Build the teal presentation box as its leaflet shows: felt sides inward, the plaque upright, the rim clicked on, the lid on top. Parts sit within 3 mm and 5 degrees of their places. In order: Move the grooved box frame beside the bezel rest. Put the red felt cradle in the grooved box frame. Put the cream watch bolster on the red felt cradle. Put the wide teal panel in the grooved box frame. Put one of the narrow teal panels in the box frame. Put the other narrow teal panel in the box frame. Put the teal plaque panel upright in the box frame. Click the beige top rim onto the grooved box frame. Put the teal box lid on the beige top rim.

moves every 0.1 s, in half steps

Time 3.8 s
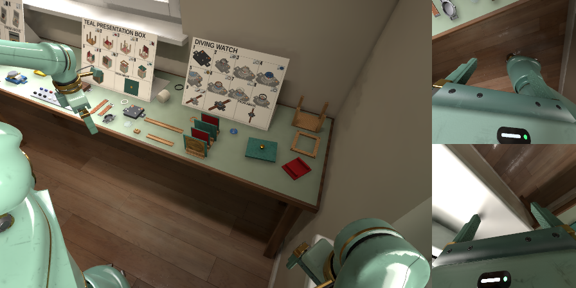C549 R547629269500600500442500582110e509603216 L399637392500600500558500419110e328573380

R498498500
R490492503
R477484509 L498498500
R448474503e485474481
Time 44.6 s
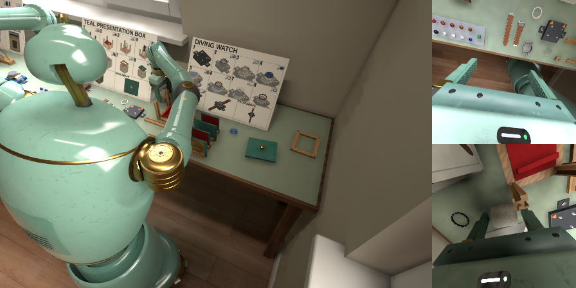C549 R443680478500600499448499414068e477629416 L360637454500600500591500458110e303574409

R500510500
hold
hold
R500498498500500500460
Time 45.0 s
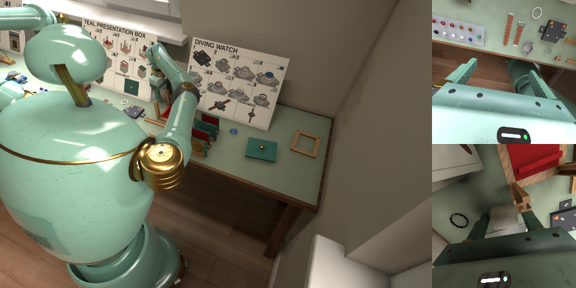C549 R443681479500600499448500414068e477630416 L360637454500600500591500458110e303574409

R500498498500500500460
R500498498500500500460
R500498500500500500490
R500498500500500500490
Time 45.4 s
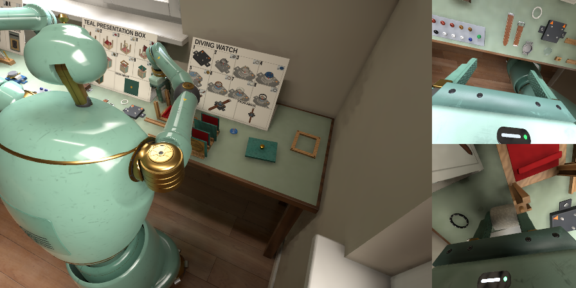C549 R443681479500600499448499414049e477629416 L360637454500600500591500458110e303574409

R498498498502500500490
hold
R500500498500500500500
hold
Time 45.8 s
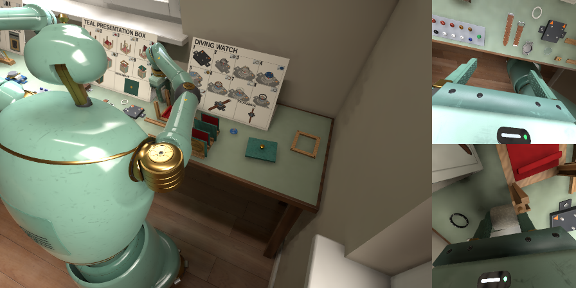C549 R443681478500600500448500414049e478630415 L360637454500600500591500458110e303574409

hold
R500498500
hold
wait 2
R500480498
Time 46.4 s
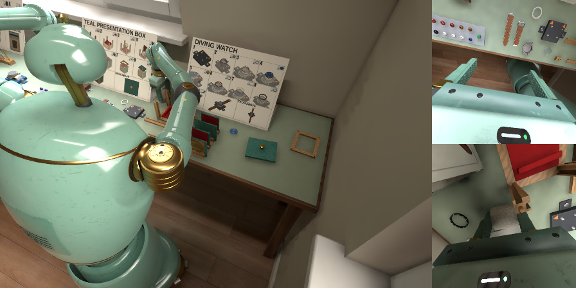C549 R443681479500600500448500414049e477630416 L360637454500600500591500458110e303574409

R500458498
R500434500
R500414498
R500392496
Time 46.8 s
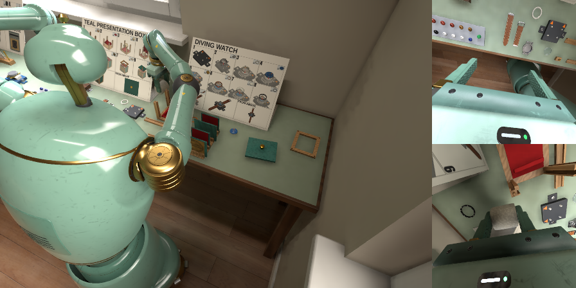C549 R443665478500600500448500414049e477621416 L360637454500600500591500458110e303574409

R502376492
R507372488500496500500
R509370482500494500500
R513374473500494500500
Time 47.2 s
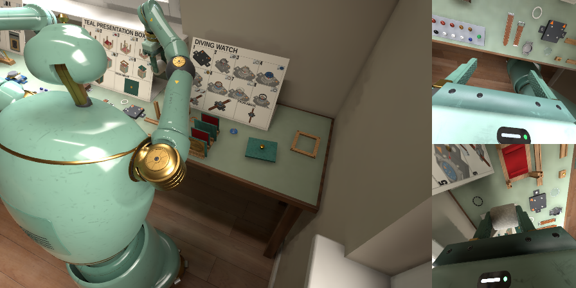C549 R445638476500600500451500413049e474604413 L360637454500600500591500458110e303574409

R520378461498494500500
R533396440498494500500
R542426424500496500500
R546492418498496500500
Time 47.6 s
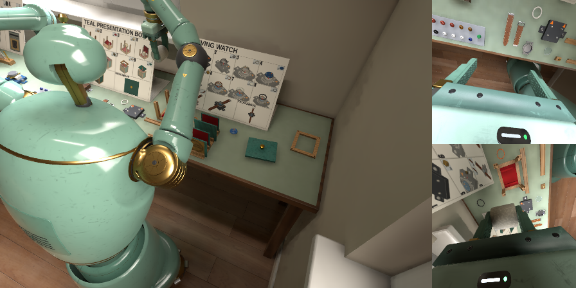C549 R451619465500600501454501411049e485590406 L359637454500600500591500458110e303574409

R542554424498494500500e617552482
R531596446498494500500
R522610465498494502500
R511602481
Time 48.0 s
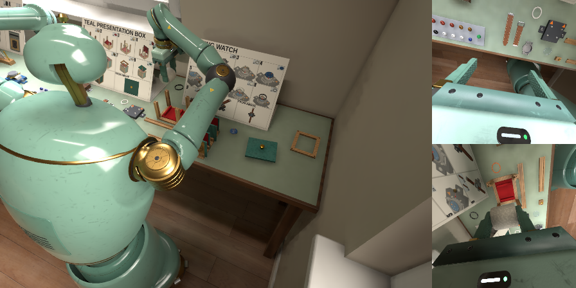C549 R458639453500600500458500409049e505604404 L360637454500600500591500458110e303574409

R505584488498498500500
R500566494
R498550496
R498534498
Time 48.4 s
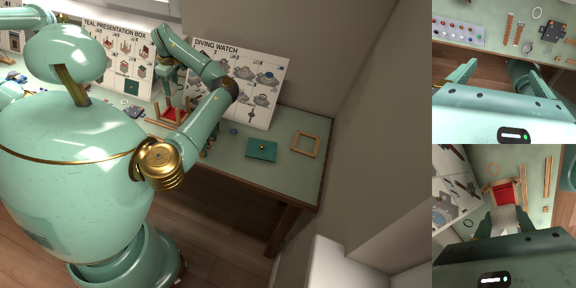C549 R458652451500600499459499409049e509615404 L360637454500600500591500458110e303573409

R500522498
hold
R500502500
hold
hold
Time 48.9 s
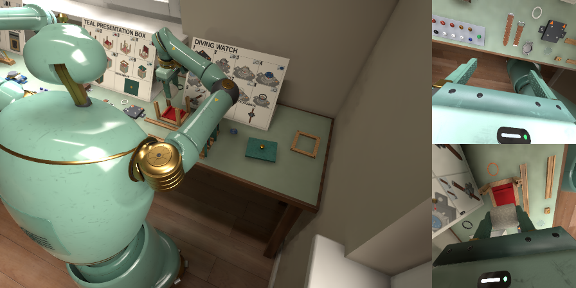C549 R458654452500600499459499409049e509617404 L360637454500600500591500458110e303573409

R500510498
R500522496
R500536496
R500548496
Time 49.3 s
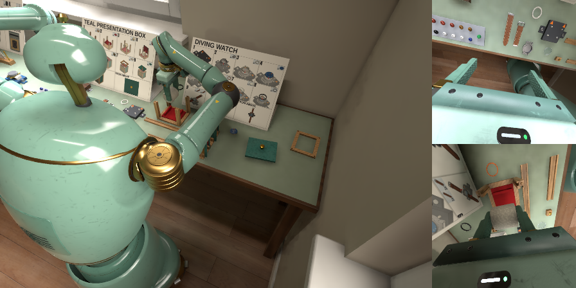C549 R458659451500600499458499409049e510621404 L360637454500600500591500458110e303573409

R500552498
R500552498
R500554498
R498552498
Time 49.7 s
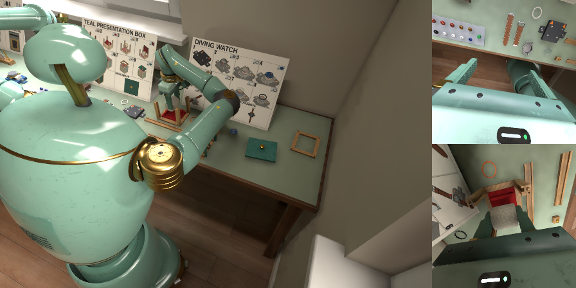C549 R458669451500600499459499409049e511629404 L360637454500600500591500458110e303573409

R500542500
R500530500
R500516498
hold
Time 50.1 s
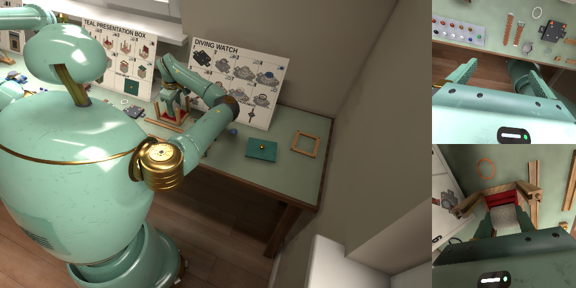C549 R458678451500600499459499409049e511633403 L360637454500600500591500458110e303573409

hold
R500498498500500500514
R500498498500500500513
hold
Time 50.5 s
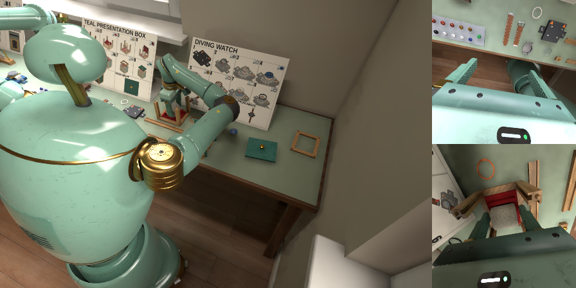C549 R458678451500600500459499409063e511633403 L360637454500600500591500458110e303573409

hold
R500500500
hold
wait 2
R500478500
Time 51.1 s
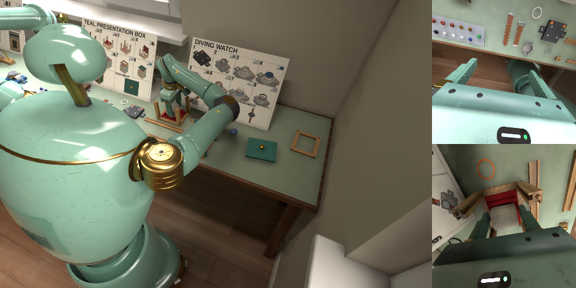C549 R458678451500600499459499409062e511633403 L360637454500600500591500458110e303573409

R500456500
R498436498
R500420496500500500493
R511408487
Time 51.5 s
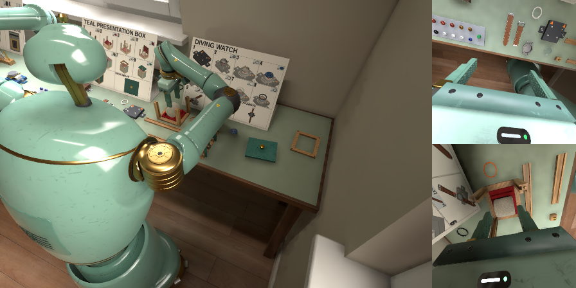C549 R459663451500600500459500409055e511625404 L360637454500600500591500458110e303573409

R527406473500500500483
R553426447
R576452424500500500488e573484438
R591474413e582496420
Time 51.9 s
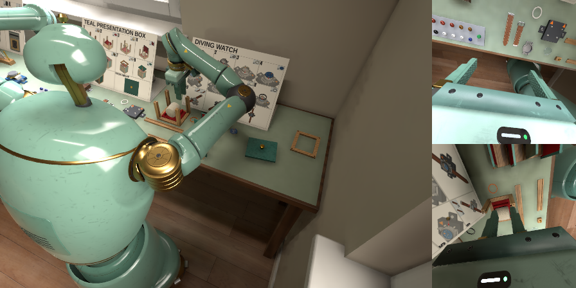C549 R471649438500600501459501409026e521616395 L360637454500600500591500458110e303574409

R593486413e579498410
R593496413
R586510419
R561534441
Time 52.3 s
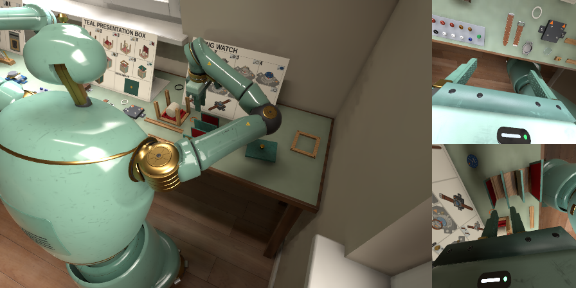C549 R490649421500600501458501409026e537617375 L360637454500600500591500458110e303574409

R534550464
R515550485
R504536494
R500520498
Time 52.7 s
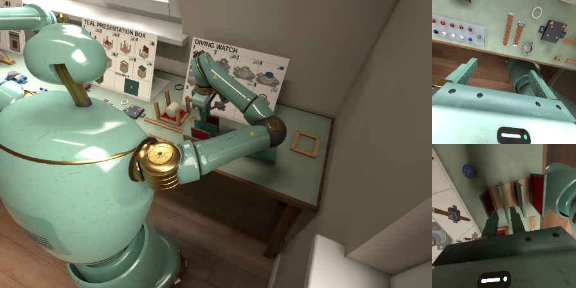C549 R493659418500600500459500409026e540623368 L360637454500600500591500458110e303573409

hold
hold
hold
R500506498500498500500
R502516498
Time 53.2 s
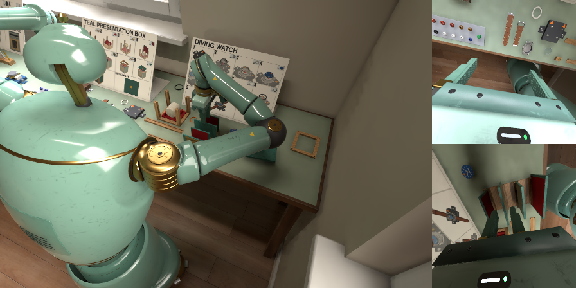C549 R493660418500600500459500409026e541624368 L360637454500600500591500458110e303573409

R502528498
R502532498
R500530498
R500520498
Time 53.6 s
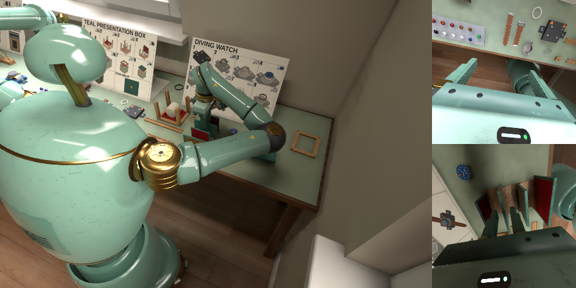C549 R493667418500600500459500409026e541627367 L360637454500600500591500458110e303573409

R500510498
hold
hold
R498500500500500500474
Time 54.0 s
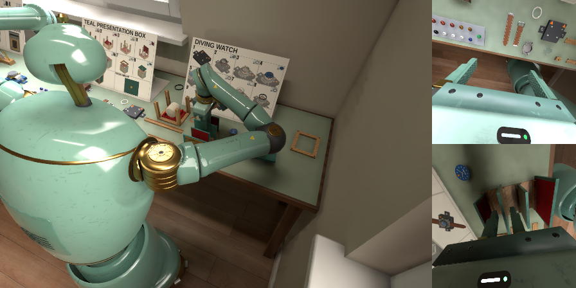C549 R494667418500600500459500409026e541628366 L360637454500600500591500458110e303573409

hold
hold
hold
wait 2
R500478500
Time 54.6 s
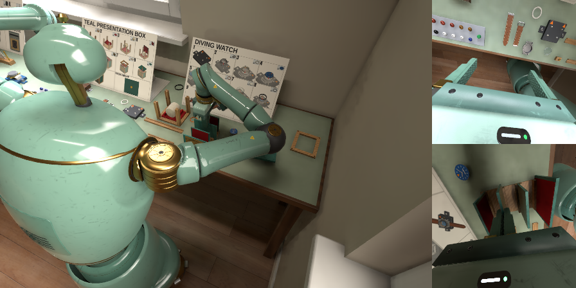C549 R493667418500600500459500409004e541628367 L360637454500600500591500458110e303573409

R502454500
R500430500
R498414500
R498404502500496500500
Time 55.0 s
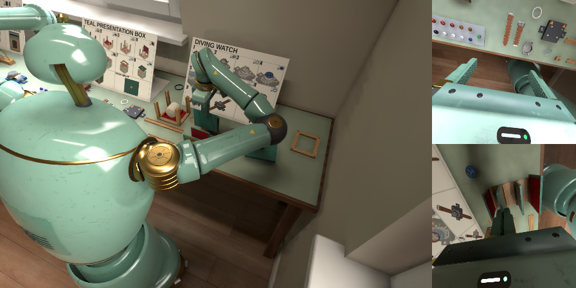C549 R493651418500600500460500409004e540620368 L360637454500600500591500458110e303573409

R496404506500488500500
R489430513498466500500
R483460521500442498500
R478478529500430500500
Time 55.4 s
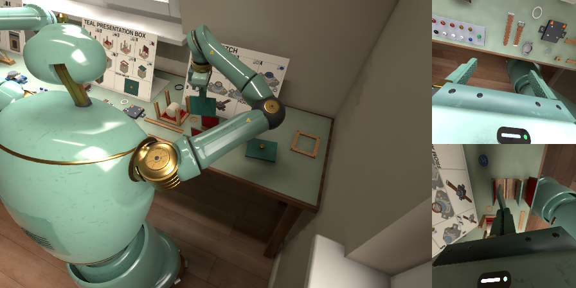C549 R491638422500600499490500401004e537608372 L360637454500600500591500458110e303573409

R476482531500428500500
R476486533502428500500
R474488533502428500500
R474490533502428500500
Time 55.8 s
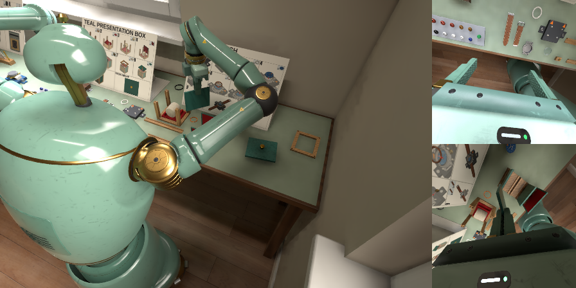C549 R486636430501600499542499409004e532603378 L360637454500600500591500458110e303573409

R476492535502428500500
R474492535500428500500
R474494535500428500500
R474496533502428500500
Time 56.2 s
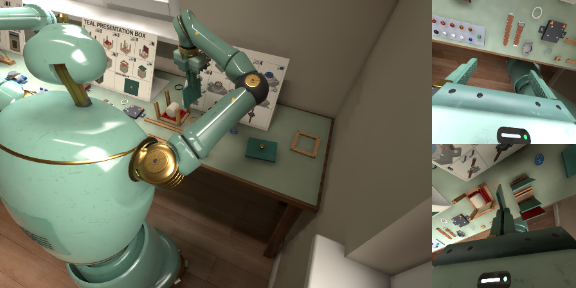C549 R480634438501600499583499445004e526598384 L360637454500600500591500458110e303573409

R474496533502428502500
R474496533500428500500
R474496535500428500500
R474498535502428500500
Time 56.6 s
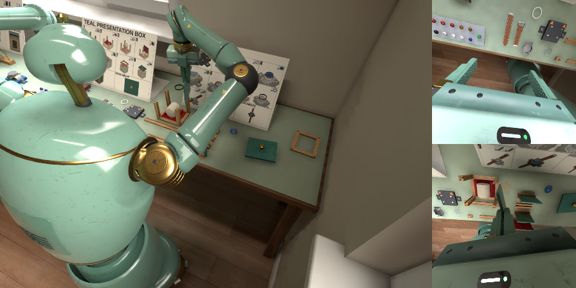C549 R474634445500600499600499495004e519594389 L360637454500600500591500458110e303573409

R474498533502428500500
R474500533502428500500
R474500535500428500500
R474502535500428502500
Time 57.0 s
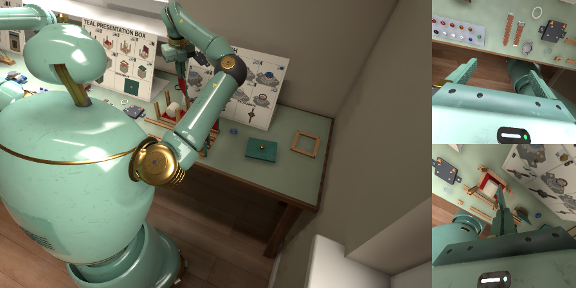C549 R468634453500600500588500548004e511592394 L360637454500600500591500458110e303573409

R474502535502428502500
R474506533502428500500
R476508533502430500500
R478516531502446500500
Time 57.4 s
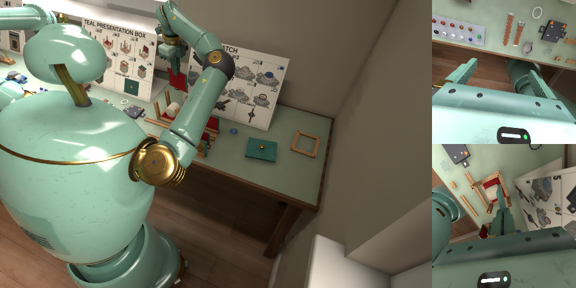C549 R462636460500600500553500585004e503592399 L359637454500600500591500458110e303573409

R481522525500464500500
R489522513500482500500
R496518504
hold
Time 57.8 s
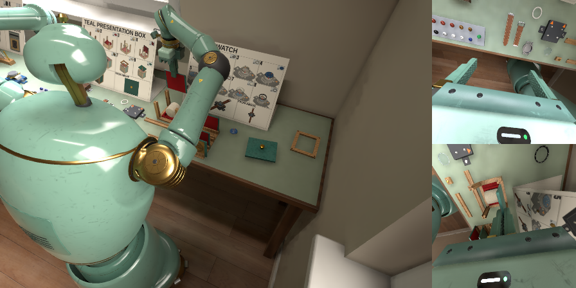C549 R460641463500600500542500591004e500594402 L360637454500600500591500458110e303573409

hold
hold
R498508500e504512502
R496518502e502518508
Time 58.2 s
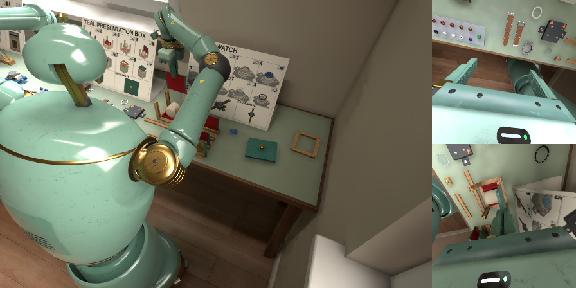C549 R460642463500600500543500590004e501595403 L360637454500600500591500458110e303573409

R496520502500498500500
R498514502
R498510500
R498510498
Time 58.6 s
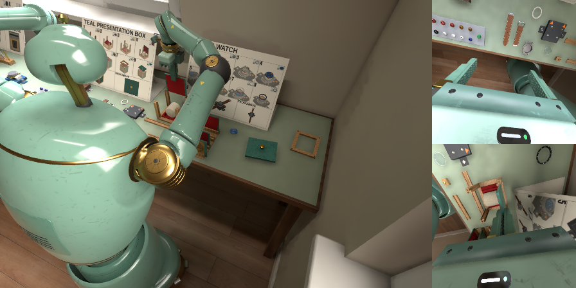C549 R460645463500600500542500591004e501598404 L360637454500600500591500458110e303574408

hold
hold
hold
R500508500
R500520500
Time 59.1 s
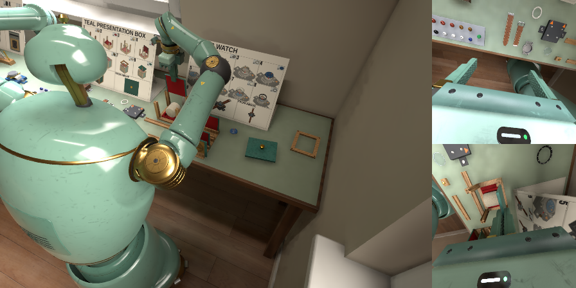C549 R460646463500600500542500591004e501598404 L360637454500600500591500458110e303574408

R500534500
R500542500
R500546498
R500546498
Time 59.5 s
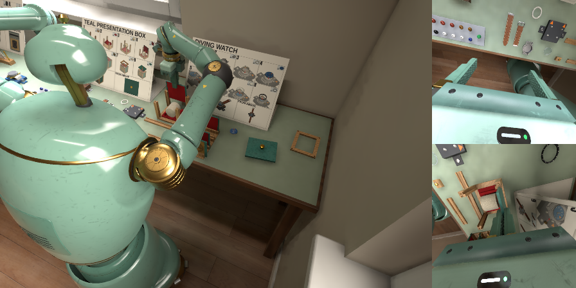C549 R460655463500600500542500591004e503604405 L360637454500600500591500458110e303574408

R500546498
R500544498
R500536500
R500526500
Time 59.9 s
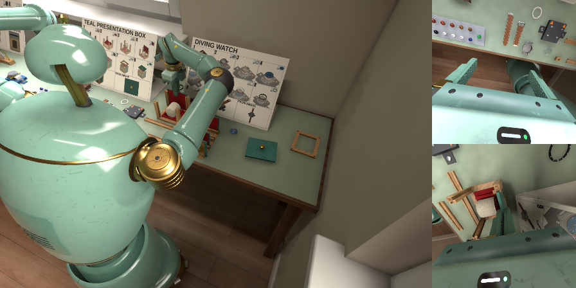C549 R460665463500600500542500591004e504609406 L360637454500600500591500458110e303574408

R500512498
R500504498
hold
hold
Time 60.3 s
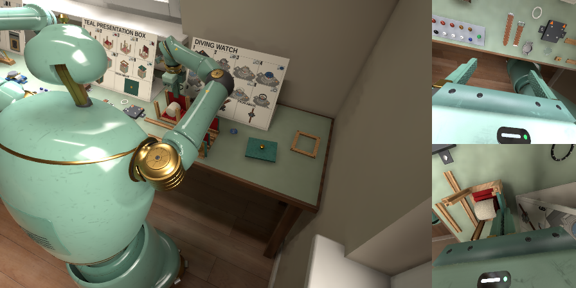C549 R460667463500600500542500591004e505610406 L360637454500600500591500458110e303574408

R500498498500500500514
hold
hold
hold
hold
